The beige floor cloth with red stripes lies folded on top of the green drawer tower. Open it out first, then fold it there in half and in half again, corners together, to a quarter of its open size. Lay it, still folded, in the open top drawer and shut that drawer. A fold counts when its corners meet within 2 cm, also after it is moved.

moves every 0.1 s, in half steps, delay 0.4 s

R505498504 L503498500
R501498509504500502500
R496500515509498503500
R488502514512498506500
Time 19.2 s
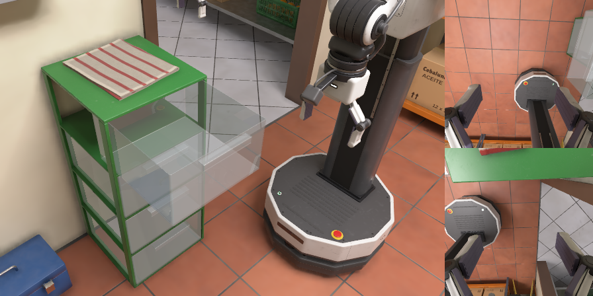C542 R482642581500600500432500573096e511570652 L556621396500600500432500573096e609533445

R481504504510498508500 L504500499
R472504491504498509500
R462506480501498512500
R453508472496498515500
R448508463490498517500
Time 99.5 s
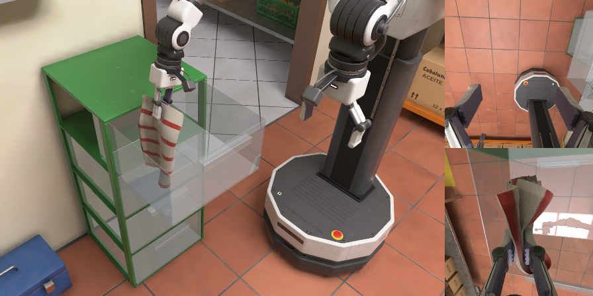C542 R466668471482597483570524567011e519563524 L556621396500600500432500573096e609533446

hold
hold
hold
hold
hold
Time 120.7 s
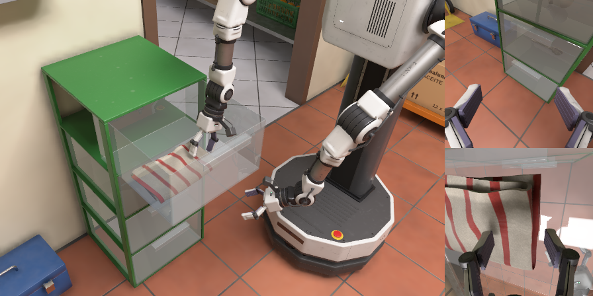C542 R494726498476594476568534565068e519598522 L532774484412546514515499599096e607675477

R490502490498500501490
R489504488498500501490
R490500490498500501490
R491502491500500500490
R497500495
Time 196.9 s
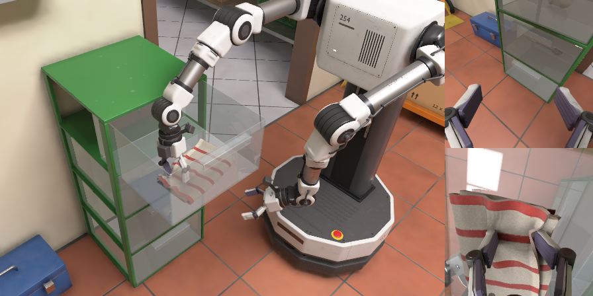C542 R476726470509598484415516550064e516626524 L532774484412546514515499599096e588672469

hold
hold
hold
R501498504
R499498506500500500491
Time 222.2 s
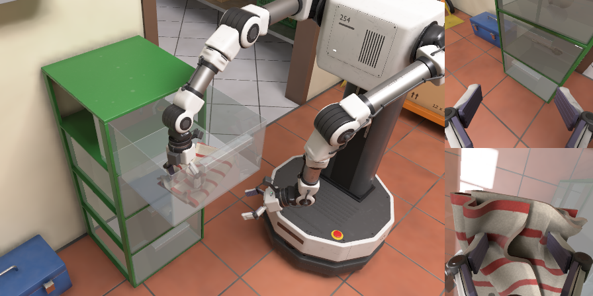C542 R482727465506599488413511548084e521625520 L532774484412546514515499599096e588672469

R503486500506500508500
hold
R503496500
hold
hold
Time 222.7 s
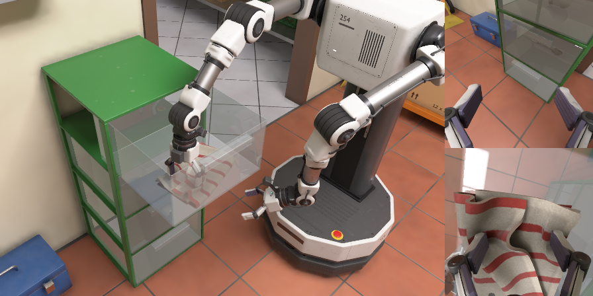C542 R482724465498600491412502548085e524621518 L532774484412546514515499599096e587672469

hold
R493492490500512500481
R483488480499520498468
R480494475498516497500
R482502478497508495482
R494506487
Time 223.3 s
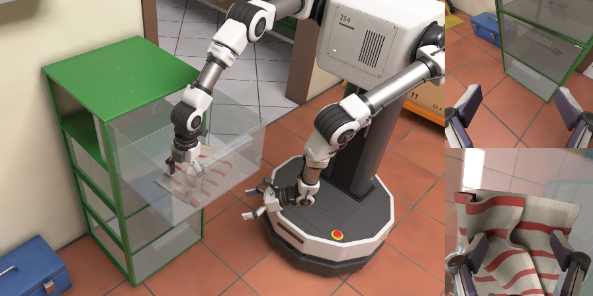C542 R482723464496600493413500550084e524621517 L532774484412546514515499599096e587672469

R505508494497500500492
R511506495500500503500
R511504495501500504492
R509500496502500503500
R510496498502500503492
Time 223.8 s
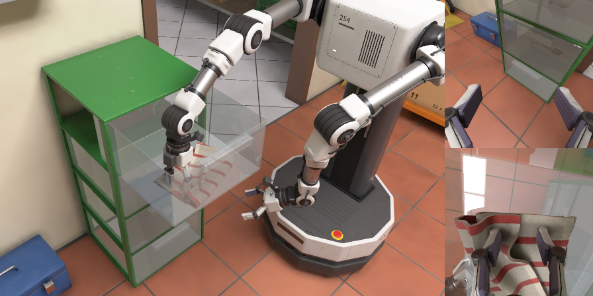C542 R478723459498600491418504557042e523630518 L532774484412546514515499599096e587671469

R512496496
R512496496501500502490
R512498496
R510498498500500500491
R510496498500500500492
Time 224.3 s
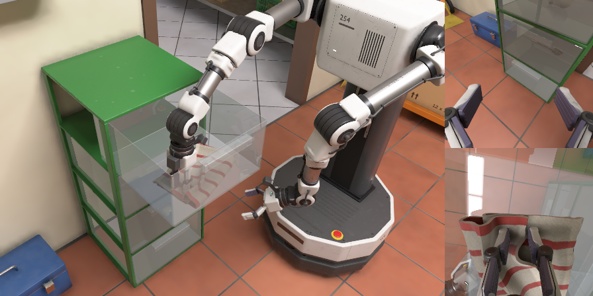C542 R480724458496600493418501557027e525630516 L532774484412546514515499599096e587672469

R509496496500500500495
R506496498
R504494502
R502492503
R504492502
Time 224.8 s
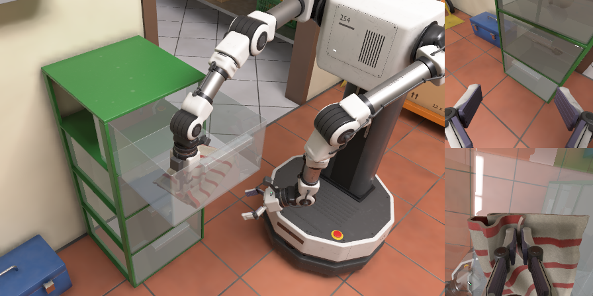C542 R482724456496600493418500557008e526630515 L532774484412546514515499599096e587672469

R503494500
hold
hold
hold
R499492508
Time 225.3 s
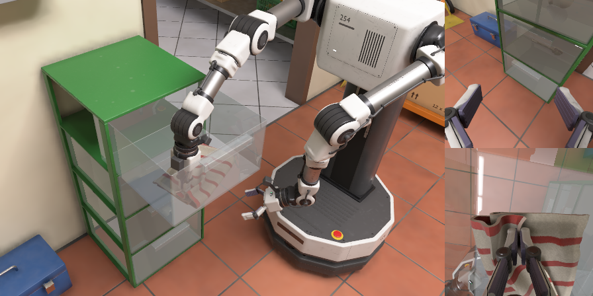C542 R483723456496600493418500557003e526629515 L532774484412546514515499599096e588672469

R492488513
R484486519
R478490525
R473494528
R475498527
R477502526
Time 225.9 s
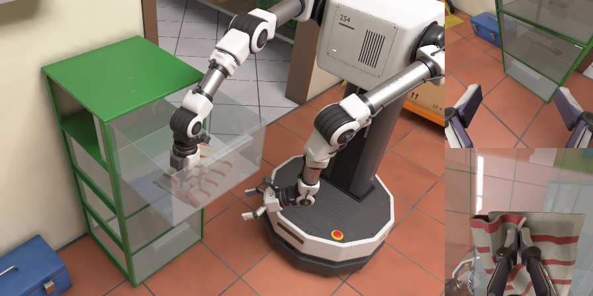C542 R481721457496600493418500557003e525627516 L532774484412545514515499599096e587672469

R478504525
R482504520
R487504516
hold
R501500504
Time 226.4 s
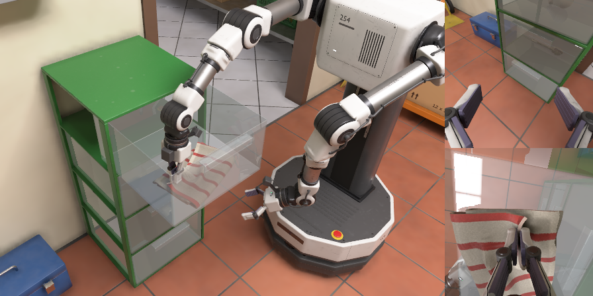C542 R474721464496600493418500557003e521626520 L532774484412546514515499599096e588672469

hold
hold
R502486499
R499474498
R496470498
R492476499
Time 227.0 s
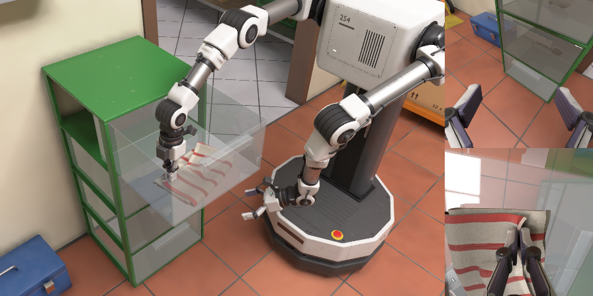C542 R472722466496600493418500557003e520627521 L532774484412546514515499599096e587672469

R488488501
R487500502
R489510505
R491518509
R497520509
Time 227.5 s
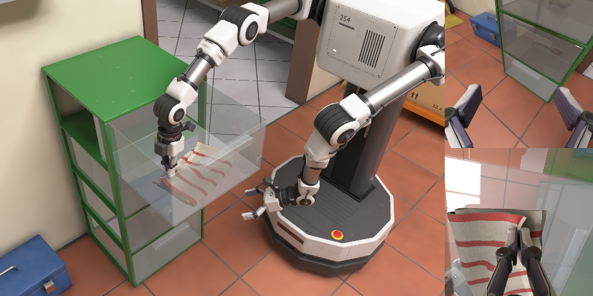C542 R470717466496600493418500557003e519626521 L532774484412545514515499599096e587672469

R501518509
R505512507
R505506507
hold
R504498502
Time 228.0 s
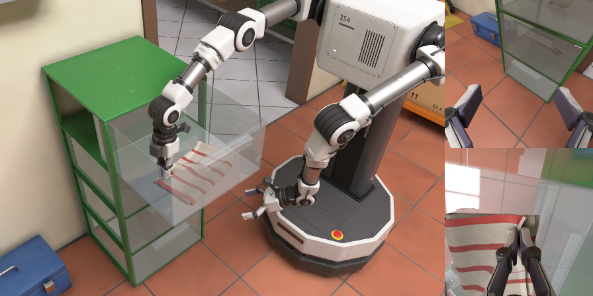C542 R467721467496600493418500557003e518630522 L532774484412546514515499599096e587672469

hold
hold
hold
R503498505
R503500508
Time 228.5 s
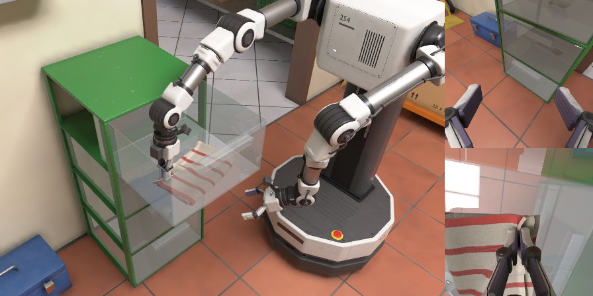C542 R467723467496600493418500557003e518631522 L532774484412546514515499599096e587672469

R501500509
R502500506500500500510
R499498506500500500506
R496496508500500500517
R494494509
R492494510498500501523
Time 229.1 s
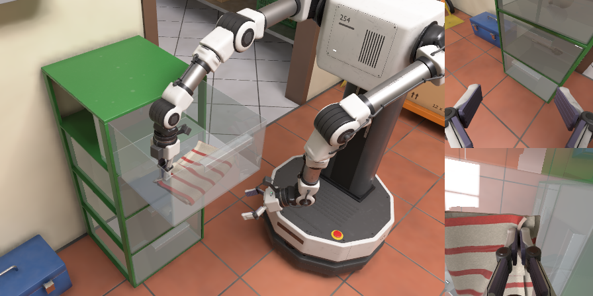C542 R467723468496600493418500557003e517631523 L532774484412546514515499599096e587672469

R491494509
R495490506
R501478504
R508464501
R528452502
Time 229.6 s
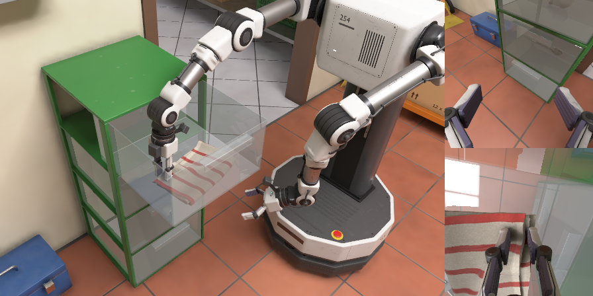C542 R465723470496600493418501557032e516630524 L532774484412546514515499599096e587672469

R545450508
R535464508
R517484503
hold
R501500502
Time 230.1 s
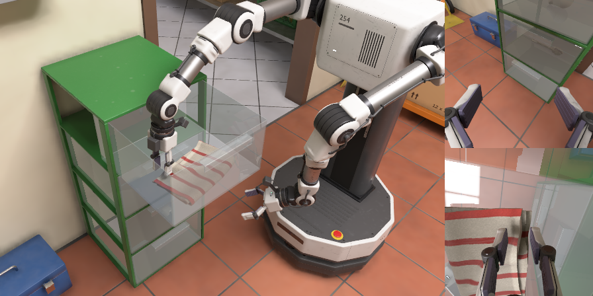C542 R466717470495600492418501557032e517622524 L532774484412546514515499599096e588672469

hold
R513504498503500500506
R531514488
R548526481503498498508
R556532478505498497500
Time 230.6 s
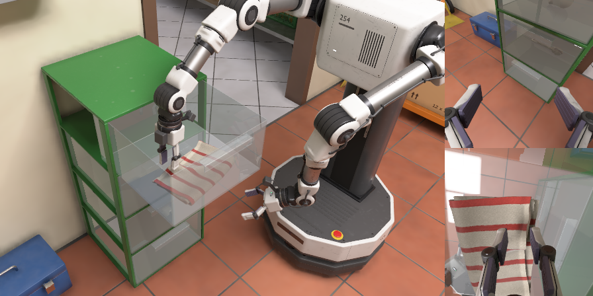C542 R470713471495600493418501557032e519614523 L532774484412546514515499599096e588672469

R548534481
R532532487
R517528496
R507524500
R504516502500500500500
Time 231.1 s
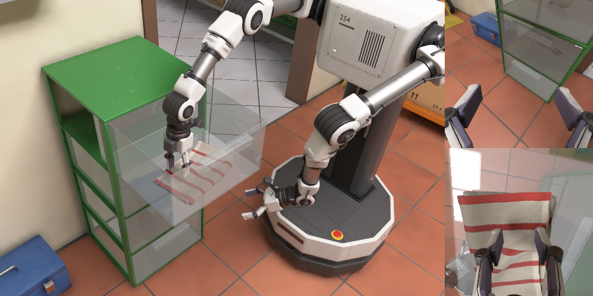C542 R478718468497600495417500556045e523617519 L532774484412546514515499599096e588672469

R502508503
R501500502
R501500502500498500500
R500500500500494500500
R498500501500490500500
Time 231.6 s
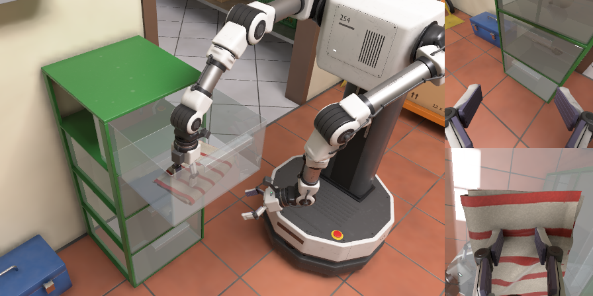C542 R483725466497600496417500556045e524622517 L532774484412546514515499599096e587672469

R497498502500488500500
R497498502500484500500
R494500502500480500500
R493500500500478500500
R493500500500476500500
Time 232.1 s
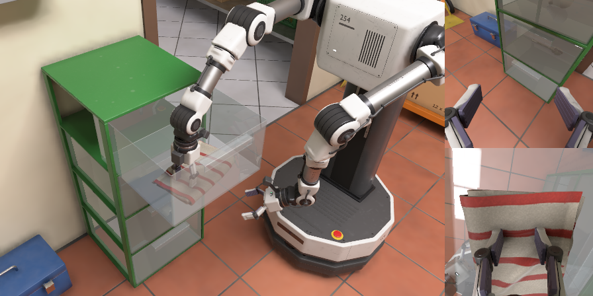C542 R482725466497600496415500552045e524623517 L532774484412545514515499599096e588672469

R494500502500474500500
R494500502500474500500
R493498500500476500500
R493498500500478500500
R494500502500478500500
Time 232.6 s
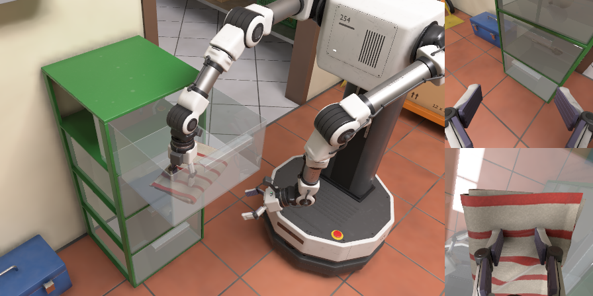C542 R480725466498600496407500537045e523625518 L532774484412546514515499599096e588672469

R496500501498482501500
R498500501498484501500
R498498501501488502500
R498500501501492502500
R501500502500496500500
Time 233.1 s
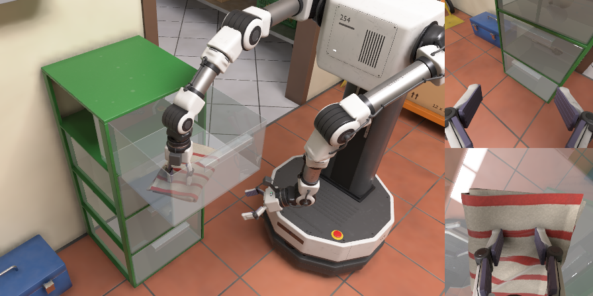C542 R478725466500600496401500515045e521628519 L532774484412546514515499599096e588672469

hold
R501498502
hold
hold
hold
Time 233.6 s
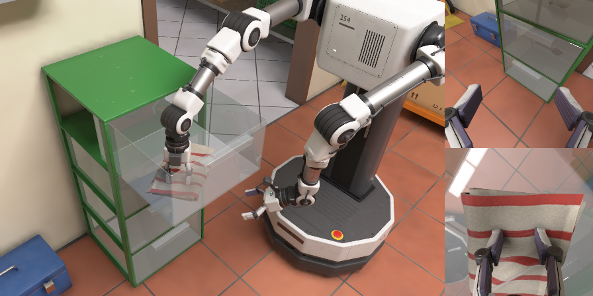C542 R477725466500600496400500508045e521629519 L532774484412546514515499599096e588672469

R503498500500506500500
R503498500500512500500
R501496502500512500500
R502492503500510500500
R502486503
R503482500
R503484500
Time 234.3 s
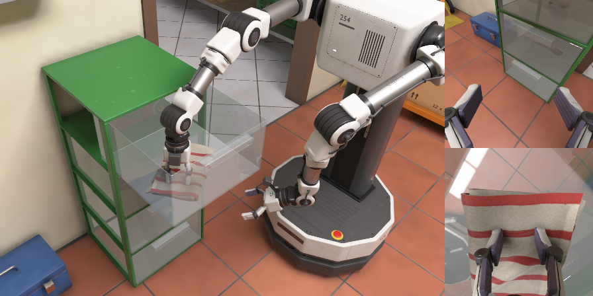C542 R477725466500600496401500511045e521629519 L532774484412546514515499599096e588672469

R504488502
hold
hold
hold
R503506500
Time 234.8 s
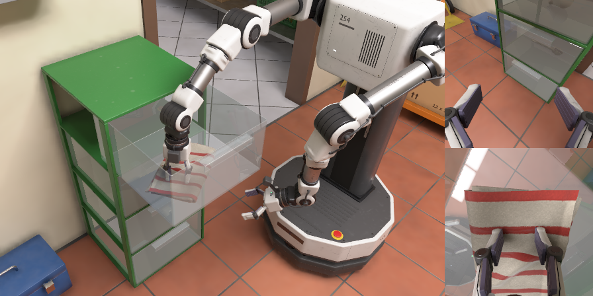C542 R477723466500600496401500516045e521626519 L532774484412546514515499599096e588672469

R503516500
R501518502
R502512503
R501504502
R499500498
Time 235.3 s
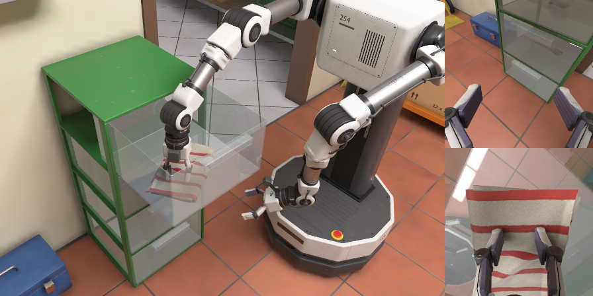C542 R477723466500600496401501516045e521627519 L532774484412546514515499599096e587672469

R494500495
R491500491
R491502491
R490500490
R493500493
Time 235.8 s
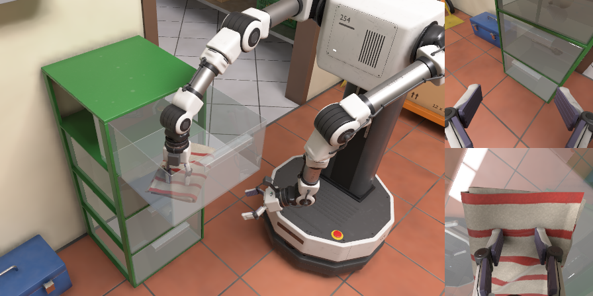C542 R477725465500600496401501516045e521629519 L532774484412545514515499599096e587672469

R494500495
R496500498
R499500498
hold
hold
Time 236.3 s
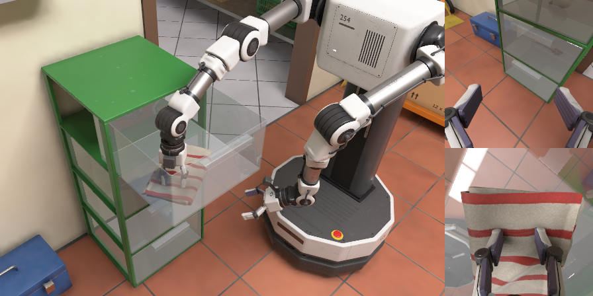C542 R474725463500600496401501516045e521637520 L532774484412546514515499599096e587672469

hold
R504496502
R504492502
R504488502
R505480504
R506470505
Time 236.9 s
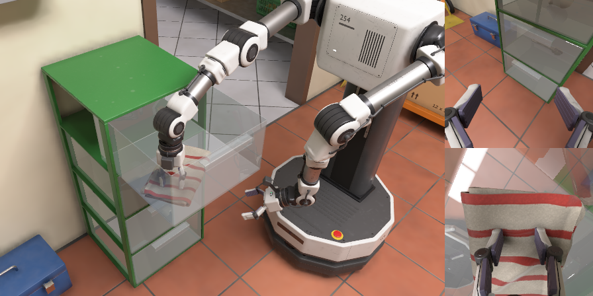C542 R473725462500600496401501516045e521641520 L532774484412546514515499599096e588672469

R507460507498500501490
R511454509498500501480
R514452512501500502467
R515460514
R514470512
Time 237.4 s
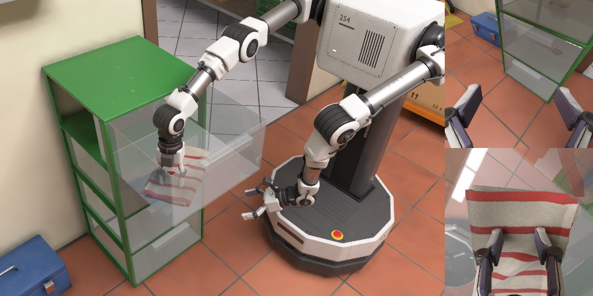C542 R473721462500600495401500516045e521632519 L532774484412546514515499599096e588672469

R510484508
hold
R504498502
hold
hold
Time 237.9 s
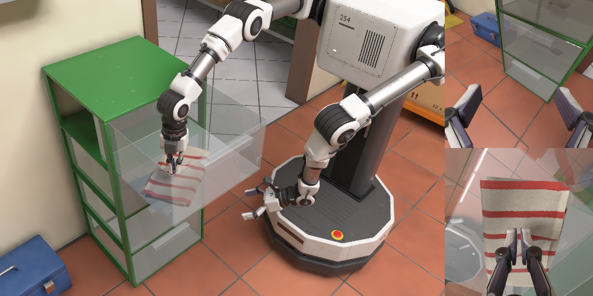C542 R476712464499600496401499516005e522619519 L532774484412545514515499599096e588672469

R512470504499506498500
R522442504499510496495
R533412506499514496500
R541396506500516493500
R547386497498522490500
R553386485498528487500
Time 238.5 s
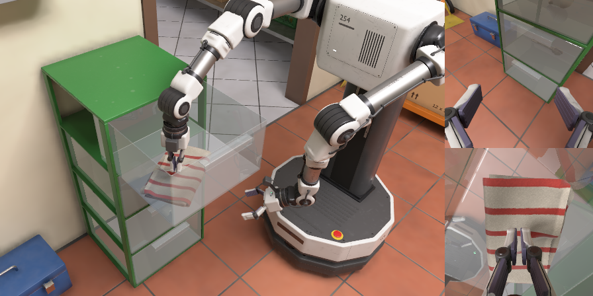C542 R477708465500600495402500518005e523613520 L532774484412546514515499599096e587672469

R563394464496536483500
R572408442493542483500
R582436428492544481500
R588468424493542480500
R587502425493538483500
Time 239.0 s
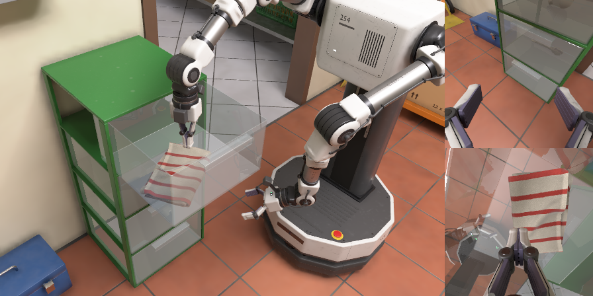C542 R487684464505600493406507534000e530594521 L532774484412545514515499599096e588672469

R577532436494532485500
R553560461495520489500
R525574483
R502564503499502498500
R490542514
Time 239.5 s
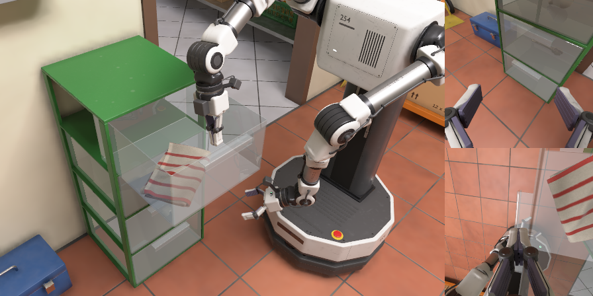C542 R506672447515598484426522564000e542591516 L532774484412545514515499599096e588672469

R487518519501500502500
R485504520
R483500521502500503500
R480498524
R476498529505500504500
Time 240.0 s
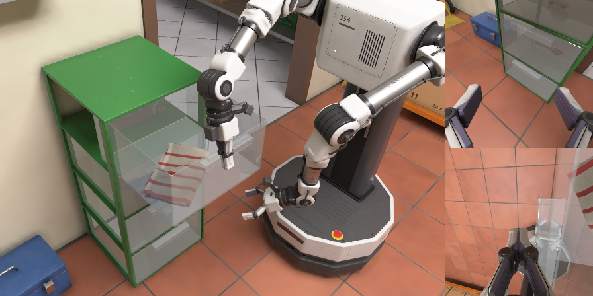C542 R512687443518597482434526570000e542599512 L532774484412546514515499599096e587672469

R469498536506500505500
R462500546507500507500
R456500552507500507500
R453500555507500507500
R452500553509500509500
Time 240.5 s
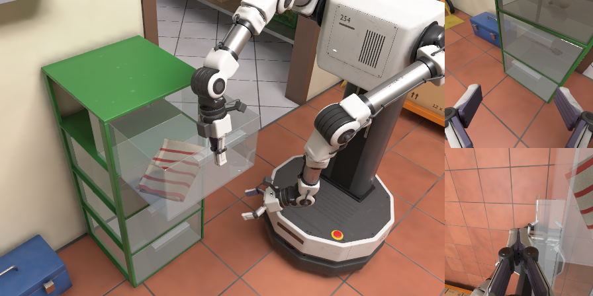C542 R506687449515598484433522571000e539597515 L532774484412545514515499599096e588672469

R450500554509500509500
R453500555509500509500
R453500555510500510500
R453502555511500509500
R455502551511500509500
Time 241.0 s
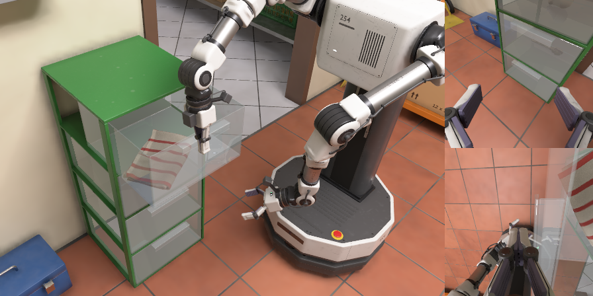C542 R494688462509599491432513572000e532594520 L532774484412545514515499599096e588672469

R457502547511500512500
R460500545512500514500
R464498542514500512500
R469498539514500512500
R469498536514500512500
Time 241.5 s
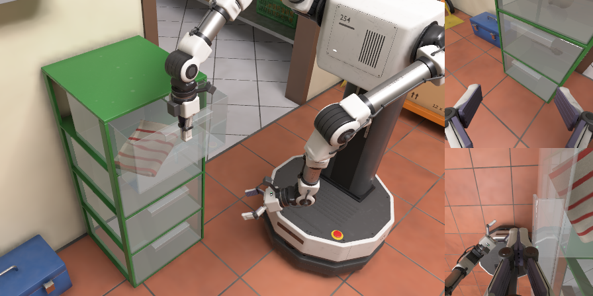C542 R481689475502600499431502573000e526592526 L532774484412546514515499599096e588672469

R471498535514500512500
R472498534511500512500
R476500529510500510500
R480498524507500507500
R484498519506500505500
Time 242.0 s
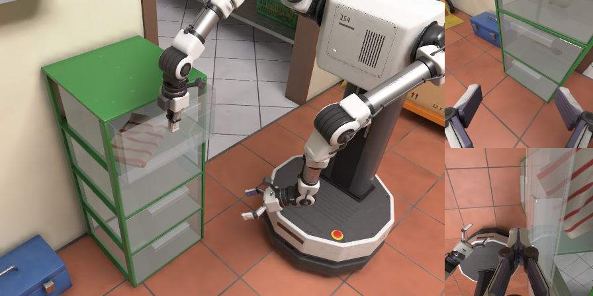C542 R471689486491599510432486572000e524593528 L532774484412546514515499599096e588672469

R487498519
R488498518502500503500
R489498515503500505500
R494498509
hold
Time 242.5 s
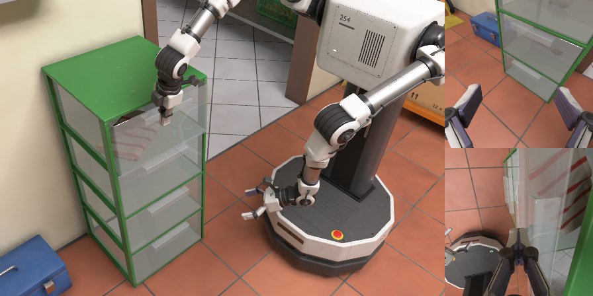C542 R466689492485597517433477571000e522593530 L532774484412546514515499599096e587672469

hold
hold
hold
hold
hold
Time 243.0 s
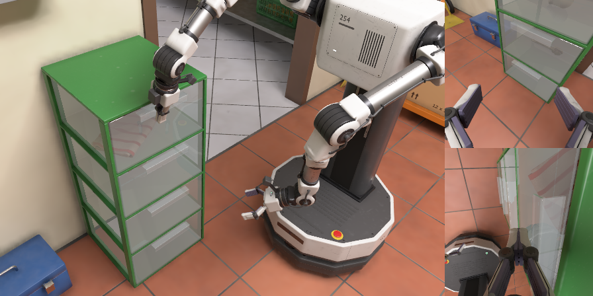C542 R463689494482597518434474570000e521593531 L532774484412546514515499599096e588672469

R502498499
hold
hold
hold
R499498506
R497498509
R497498507
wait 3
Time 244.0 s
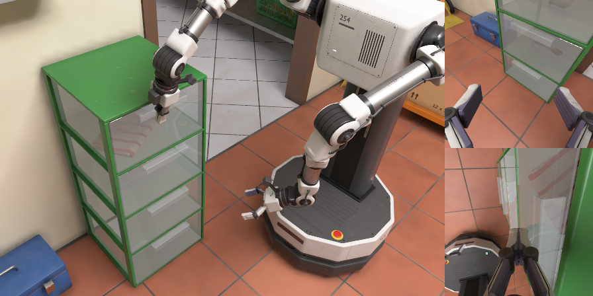C542 R463689494482597519434474570000e521593531 L532774484412546514515499599096e588672469

R525486490494500495517
R545470484489500488540
R553442492486500488540
R550420509486500488540
R545404520486500488526
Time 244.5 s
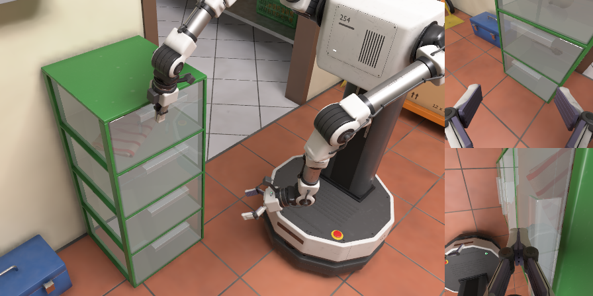C542 R462689495483597518433475570000e520593531 L532774484412546514515499599096e588672469

R540400526489500488532
R538404527489500488500
R534410525492500489520
R528428519493500490500
R522448514495500493500
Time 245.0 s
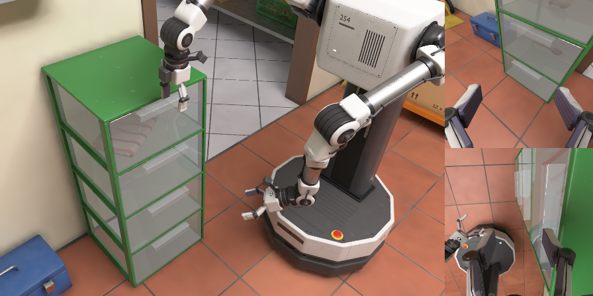C542 R474672496493600506432490572068e527577537 L532774484412545514516499599096e588672469

R513472508
hold
hold
hold
hold
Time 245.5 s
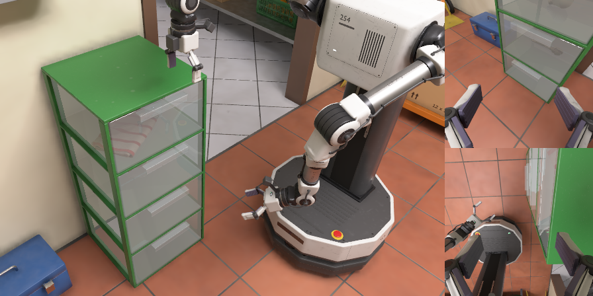C542 R481653501500600500431500573096e533563549 L532774484412545514515499599096e588672469

hold
hold
hold
hold
hold
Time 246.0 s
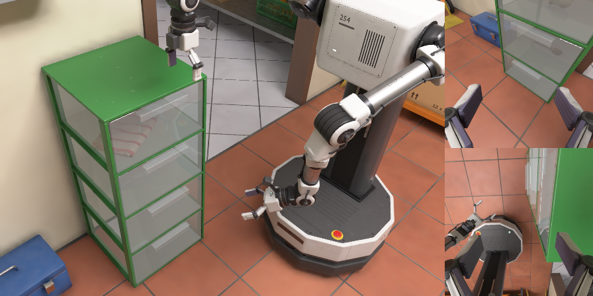C542 R481653501500600500431500573096e533563549 L532774484412546514515499599096e588672469

hold
hold
hold
hold
